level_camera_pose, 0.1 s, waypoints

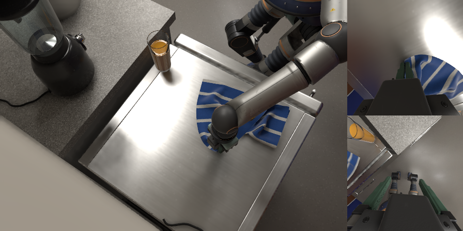R -19 685 840, 0 100 0, -19 0 98, 80. L 59 926 294, -2 100 1, -59 -2 81, 2. Camera 941, -8 91 40, 100 9 0
R495671460500600500481500598080 L515732324498600501441498581002

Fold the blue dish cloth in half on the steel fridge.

L514723332502600497455504589000
